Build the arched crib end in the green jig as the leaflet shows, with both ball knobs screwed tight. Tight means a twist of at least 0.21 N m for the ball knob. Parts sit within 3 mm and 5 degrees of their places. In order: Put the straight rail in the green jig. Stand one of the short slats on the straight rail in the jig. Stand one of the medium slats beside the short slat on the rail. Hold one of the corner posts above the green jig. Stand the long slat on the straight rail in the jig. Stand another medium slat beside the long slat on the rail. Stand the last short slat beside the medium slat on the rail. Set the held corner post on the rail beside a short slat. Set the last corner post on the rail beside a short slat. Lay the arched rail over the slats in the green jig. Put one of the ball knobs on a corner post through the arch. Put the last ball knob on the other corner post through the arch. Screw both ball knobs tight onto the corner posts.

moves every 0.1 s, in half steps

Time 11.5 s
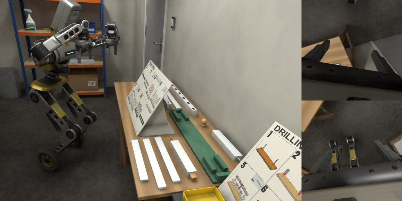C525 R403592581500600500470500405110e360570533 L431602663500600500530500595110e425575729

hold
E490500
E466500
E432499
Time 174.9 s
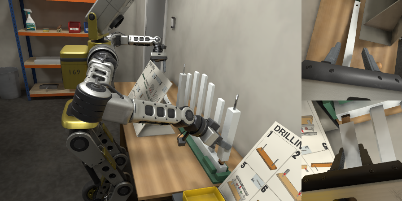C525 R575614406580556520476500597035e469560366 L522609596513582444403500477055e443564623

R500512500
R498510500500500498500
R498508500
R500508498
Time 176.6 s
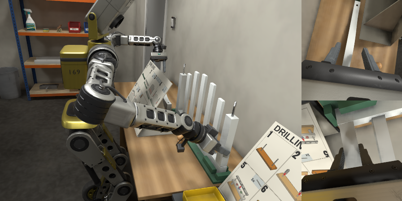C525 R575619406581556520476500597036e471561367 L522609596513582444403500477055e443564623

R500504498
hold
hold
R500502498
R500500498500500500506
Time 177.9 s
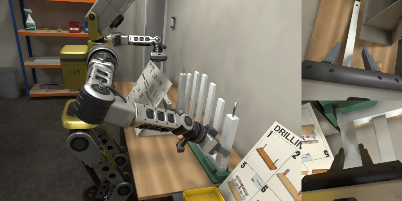C525 R575619406581556520476500597037e471561367 L522609596513582444403500477055e443564623

hold
R500500500500500500512
hold
hold
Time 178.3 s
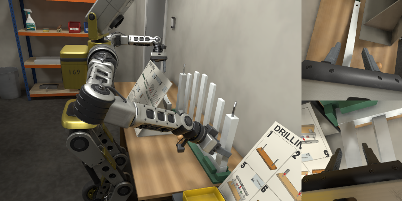C525 R575619405581556520476500597054e471561367 L522609596513582444403500477055e443564623

hold
hold
hold
hold
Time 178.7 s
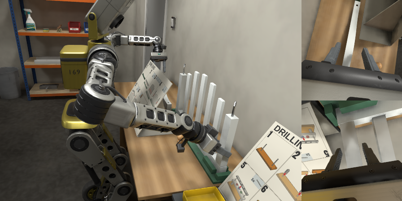C525 R575619406581556520476500597054e471561367 L522609596513582444403500477055e443564623

hold
hold
hold
R498500500
R492498499
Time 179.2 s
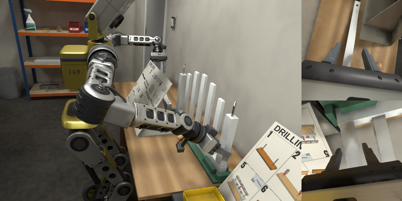C525 R575619406581556520476500597054e470561367 L522609596513582444403500477055e443564623

R479496497 L500502500
R463492493 L500506500
R448488491498500502500 L500508500
R442486491497496506500 L500508500
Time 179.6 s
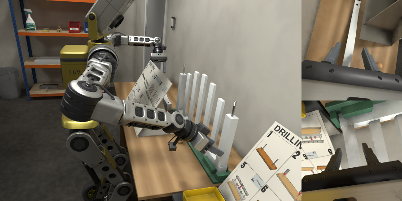C525 R566617404580557519476501597054e463559366 L522610596513582444403500477055e443564623

R443488493496492513500 L500508500
R449492499492490519500 L500508500
R456494504489488526500 L500508500
R461494507488484530500e499456508 L500508500
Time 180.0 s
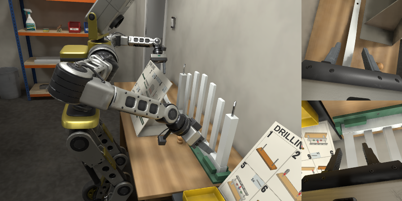C525 R556615404569569521468503595054e457548367 L522611596513582444403500477055e443565623

R463496509488482530500 L500508500
R463496509488482530500 L500506500
R461496509488484532500 L500506500
R461498507488484532500 L500508500
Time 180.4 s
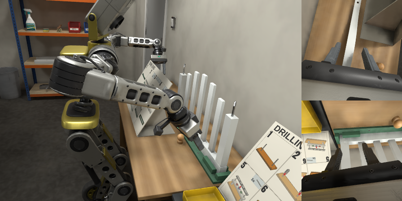C525 R547614406548585521456502590054e457544368 L522613596513582444403500477055e443566623

R463500507488482528500 L500508500
R469500508487478524500 L500508500
R475500511488474520500 L500508500
R481502513488472514500 L500508500
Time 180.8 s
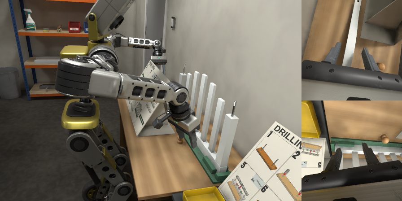C525 R541614408530593520441502581054e460545368 L522615596513582444403500477055e443566623

R485504512487468510500 L500508500
R489504511489466508500 L500506500
R491504511489466506500 L502506500
R489504510489466506500 L502508500
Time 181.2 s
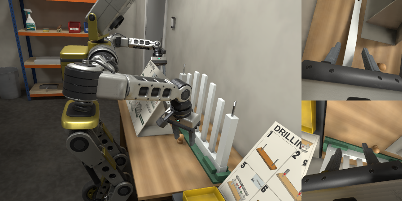C525 R539615410521596518423505563054e464547367 L523616596513582444403500477055e443566623

R487504510489466506500 L500508500
R489504511489466506500 L498508500
R489504511487466506500 L500508500500500500503
R489504511487466508500 L500508500
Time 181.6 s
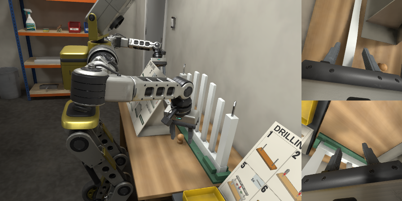C525 R536616412513598513409506541054e468550367 L523618596513582444403500477058e443567623

R489504511489466508500 L500506498500500500496
R491504511489466506500 L500506498
R491502511489466506500 L500508500
R491502511489466506500 L500508502
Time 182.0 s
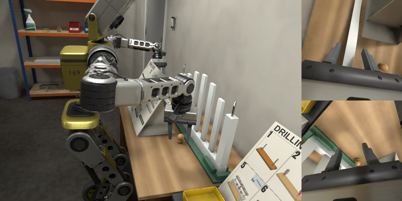C525 R534617415505600507401504516054e474554367 L522619596513582444403500477054e443567623

R493504509489466506500 L500508500
R493506511489466506500 L498506500
R496506513491466505500 L498506500
R498504516494464503500 L498508500
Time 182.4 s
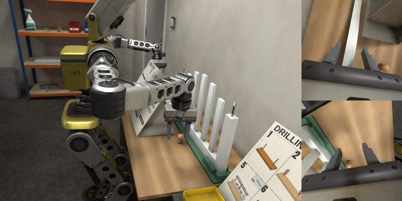C525 R533617417501600501400501493054e479559368 L522621596513582444403500477054e443567623

R500506518498464502500 L500508500
R501506520500464500500 L500508500
R503506522500464500500 L502508500
R503506522498464500500 L500508500
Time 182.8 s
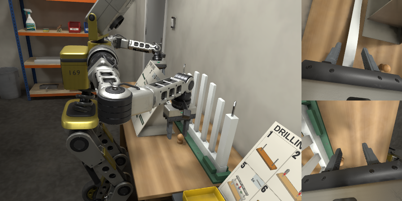C525 R533619422500600500407500464054e483562369 L522623596513582444403500477054e444568623

R503506522500464500500e521512507 L500508500
R503506522500464500500 L500508500
R503506522500462500500 L500508498500500500503
R503506522500462500500 L500510500
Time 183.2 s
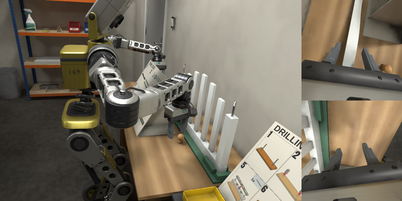C525 R534620426500600500421500439054e487566371 L522624596513582444403500477057e444568623

R503506522500464500500 L500508500
R503506522500464500500 L500506500500500500496
R503506522500464500500 L500506500
R503506520500464500500 L502508500
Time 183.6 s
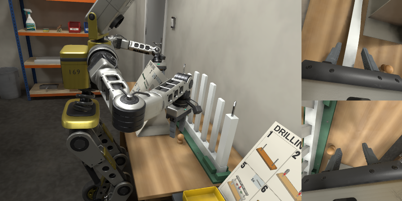C525 R535621431501600500440500420054e491569373 L522626596513582444403500477053e444568623

R503506520500464500500 L502510500
R503508522500464500500 L500510500
R503508522500464500500 L500508500
R505508524500464500500e522510513 L500508500
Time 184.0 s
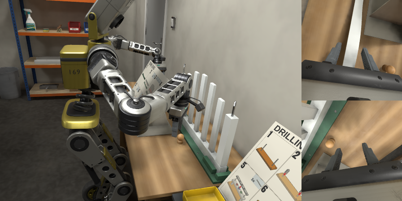C525 R535623435501600500463500407054e495573375 L523628596513582444403500477053e445569623

R510510527500464500500 L500508500
R512514533500462500500 L500506500
R513518539500462500500 L502506500
R518520544500464500500 L502508500
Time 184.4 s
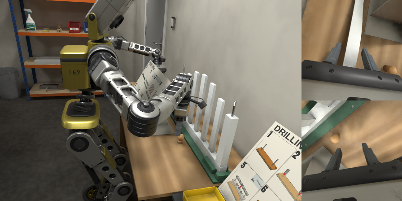C525 R538626442501600500487500401054e501577380 L523629596513582444403500477053e445569623

R520520548500464500500 L500508500
R520520546500464500500 L500508500
R518518542500466500500 L500506500
R513514535500472500500 L500506500
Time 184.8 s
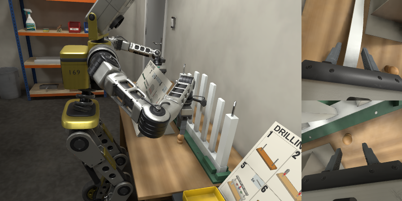C525 R542630451500600500513500401054e509583388 L523631596513582444403500477053e445570623

R511508525500482500500
R506504511500492500500
hold
R500500500
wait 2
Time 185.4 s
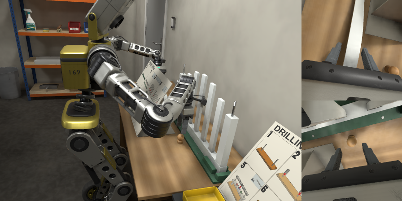C525 R543631455500600500522500402054e511584391 L523631596513582444403500477053e445570622

R500506500
R500514500500500500503
R500526500
R502532500500500498494
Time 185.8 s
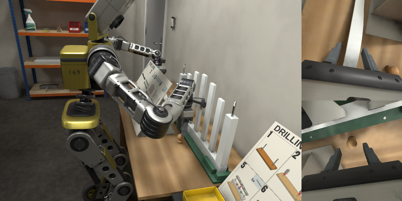C525 R543635455500600500522500402057e511585391 L523631596513582444403500477053e445570622

R502536498
R502536498500500500496
R500536500
R500534502
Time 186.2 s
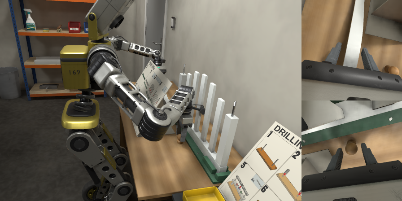C525 R543643455500600499522499402048e510588391 L523631596513582444403500477053e445570622

R502526502
R502518500
hold
hold
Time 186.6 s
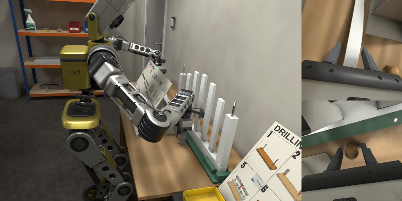C525 R544646455500600500522499402048e509589391 L523631596513582444403500477053e445570622

hold
R500500500502500500460 L500500500500500500460
R500500500500500500460 L500500500500500500460
R500500500500500500460 L500500500500500500464
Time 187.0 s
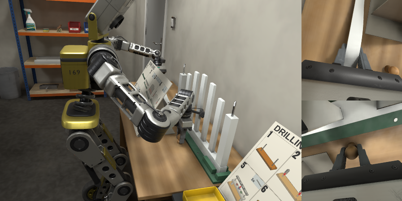C525 R544646455500600500522500402029e509589391 L523631596513582444403500477027e445570622

hold
hold
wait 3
R500496500e498496500 L500496500e502490500
R500484500e498484500 L500484500e502480500
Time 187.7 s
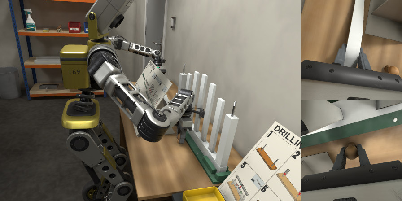C525 R544645455500600500522500402029e509589391 L523631596513582444403500477028e445569622

R500468500e500468500 L500466500e500466500
R500454498e502458500 L500452500e498458500
R500448498e502454498 L500444500e498454500
R500450500e502456500 L500448500e498458500
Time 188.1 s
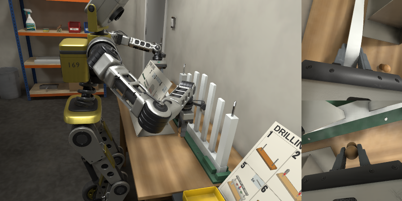C525 R544635454501600500522500402029e509581391 L523621596513582444403500477028e445561623

R500460500e500460502 L500458500e500460500
R500462500e500460502 L500460500e500458500
R500460500e500460500 L500458500e500458500
R500464500e500462500 L500460500e500462500
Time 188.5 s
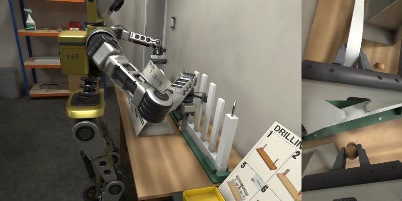C525 R544628454500600500522500402029e509572391 L523613596513582444403500477028e445552623

R500476500e498468502 L500474500e502466500
L500490500
hold
hold
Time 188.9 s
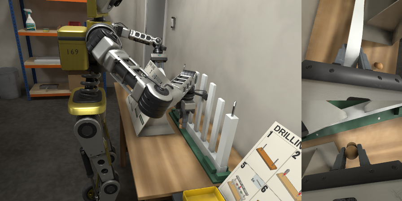C525 R544625455500600500522500402029e509568391 L523610596513582444403500477028e446548622

hold
hold
R495492495 L500482498
R492484489 L499464496
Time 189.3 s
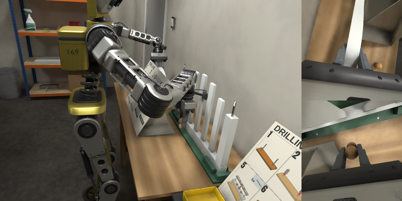C525 R543624454501600500522500402029e509568391 L523608596513582444403500477028e445548623

R487474478 L497438494
R486466470 L497418494
R485462466 L497408494
R487460465 L499408494
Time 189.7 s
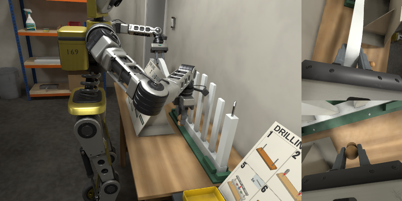C525 R540617448501600500522500402029e505563385 L522591595513582444403500477028e443544623

R491462463500502500500 L501410494
R495464460500506500500 L501414492
R496468458500506500500 L502418482
R498470458500506502500 L504424471
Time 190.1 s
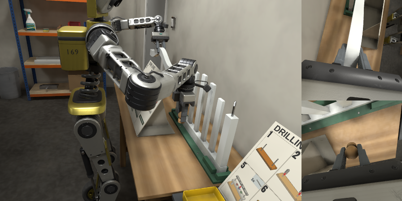C525 R539609439501600500518500402029e500556379 L522573592513582444403500477028e444541623

R502470457500508502500 L508432457
R506470457498510500500 L513438444
R506468455498510500500 L513442434e533482494
R506468455500510500500 L515442431
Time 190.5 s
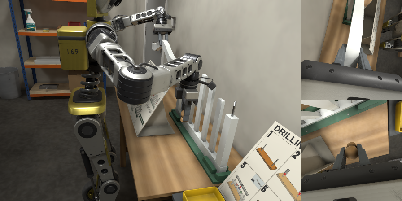C525 R540602430500600500512500401029e495550375 L525560580513582444403500477028e449538622

R506468457500510500500 L515446429
R506468457500508500500 L515450427
R508468457500508500500 L516456425
R508470457500510500500 L516466423e544480484
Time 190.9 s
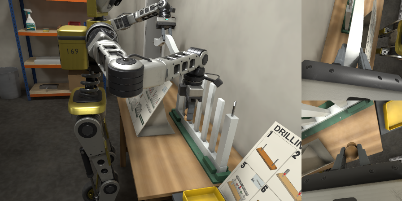C525 R542596422500600500506500400029e489545372 L528552566513582444403500477028e459535620

R506470457500510500500 L518480419
R506468457500510500500 L519490417
R509468459500510500500 L517494413
R509472459498508500500 L515496411
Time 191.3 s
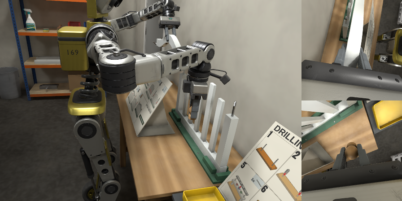C525 R544589411500600500498500400029e485542370 L532549546513582444403500477028e469532615

R509470459498508500500 L517496413
R511470458500510500500 L519496413
R513470460500510500500 L521496415
R515470462500508500500 L521498415e553482457
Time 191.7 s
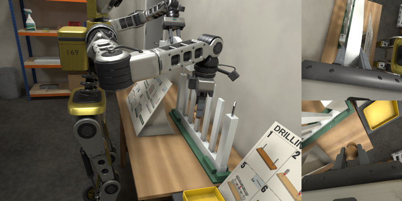C525 R546583403500600500491500400029e483540369 L536549527513582444403500477028e481530608

R517468461500508500500 L521498415
R519468461500508500500 L521498413
R521466463500506500500 L518498411
R524466465498506498500 L519498413
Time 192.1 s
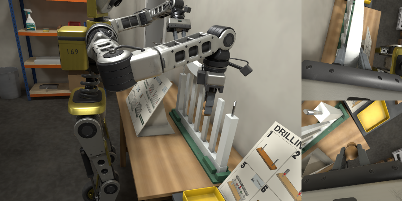C525 R550575395500600500486500401029e485540370 L541549508513582444403500477028e493526596

R526466466498508498500 L519496413
R526468466500508500500 L519498413
R526470466500506500500 L519498413e535484431
R528470470500504500500 L522498418
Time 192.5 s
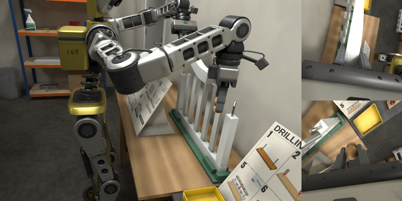C525 R556569387501600500481500402029e490542372 L545549489513582444403500477028e502523582

R529474474498504500500e532496512 L525496426
R527478478498506500500 L526498436
R528482482 L529500444
R528484484 L530500450
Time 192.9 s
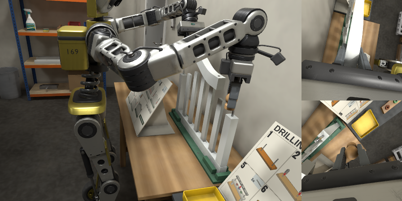C525 R562564383500600500478500402029e497541375 L551549476513582444403500477028e507521567

R531488490500502498500 L530502452498500500500
R529492494 L530502454
R530498496 L529502458
R530498498 L526502464
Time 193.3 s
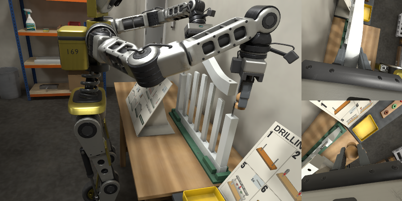C525 R569563381500600500477500403029e503539379 L557550466512582444403499477028e509522555

R533498502500500500500 L522504471
R531498502 L519506475
R524498501e514474512 L514506482e498502482
R516498498 L509502489
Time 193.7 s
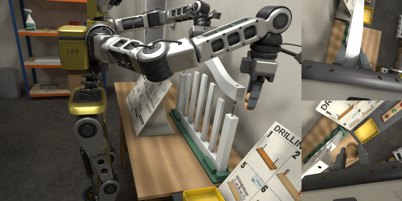C525 R575562382500600499477499403029e508537383 L561551461513582444403499477028e509523547

hold
R502500500 L500500500
hold
R500500502 L500498500
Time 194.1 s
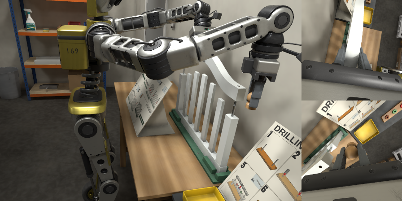C525 R575562381500600500477500403029e508535383 L561551461513582444403499477028e509523546

hold
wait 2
L500498502
L500500502
L502504502500500498500
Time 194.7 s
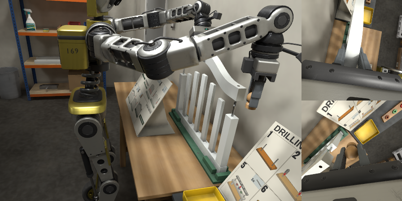C525 R575562382500600500477500403029e508535383 L562551461513582444403499477028e509523546

L502506502
L502504500
L502502500
hold
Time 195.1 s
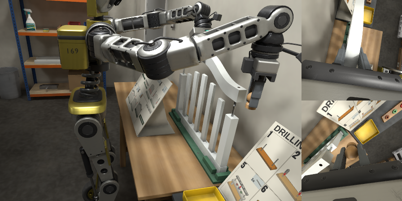C525 R575562382500600500477500403029e508535383 L562553461513582444403500477028e510523546

L500500500
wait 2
L498500500
hold
L498502500
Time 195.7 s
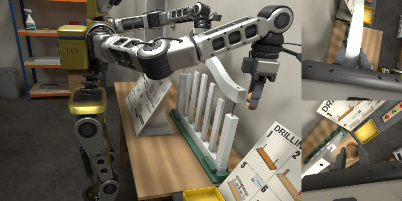C525 R575562382500600500477500403029e508535383 L562553461513582444403500477028e510524546

hold
hold
L500498502
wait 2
L500500500
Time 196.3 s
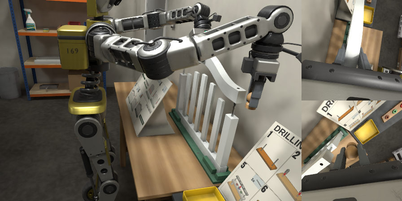C525 R575562382500600500477500403029e508535383 L562553461513582444403500477028e510524546

L500502500
L500502500
L498502500
L498504500
